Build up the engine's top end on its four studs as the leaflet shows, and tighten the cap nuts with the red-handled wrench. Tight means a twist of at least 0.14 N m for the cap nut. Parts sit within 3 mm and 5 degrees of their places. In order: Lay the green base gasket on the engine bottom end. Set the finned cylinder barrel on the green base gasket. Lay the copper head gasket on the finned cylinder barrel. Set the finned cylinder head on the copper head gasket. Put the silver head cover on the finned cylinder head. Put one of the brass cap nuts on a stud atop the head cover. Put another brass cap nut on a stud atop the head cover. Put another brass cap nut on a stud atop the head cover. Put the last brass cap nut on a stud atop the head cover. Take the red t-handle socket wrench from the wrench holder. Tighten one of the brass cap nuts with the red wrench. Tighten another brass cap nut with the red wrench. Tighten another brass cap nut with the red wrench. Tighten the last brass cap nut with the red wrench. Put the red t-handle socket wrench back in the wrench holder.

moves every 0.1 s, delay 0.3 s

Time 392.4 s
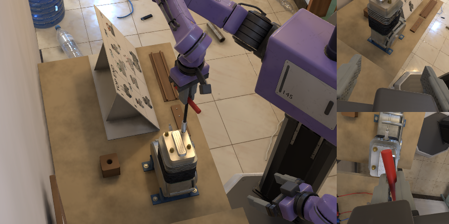C553 R527787475502600500588498547013e509752555 L576808417448560561576500565094e690765379

R503500501500546500500
R503500501500546500500
R503500501500546500500
R502500501500545499500
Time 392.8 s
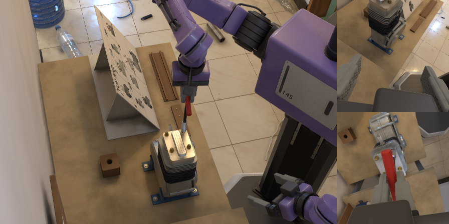C553 R527787475502600499600498496013e509753555 L576808417448560561576500565094e690765379

R502500500501545499500
R502500500501546499500
R502500499501546499500
R502500499501546500500
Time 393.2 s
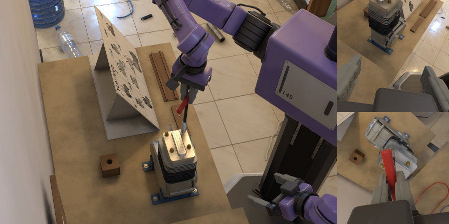C553 R528788474501600498584498445013e509754555 L576808417448560561576500565094e690765379

R502500499501545500500
R501500499501545500500
R501500499500545499500
R501500499500546499500
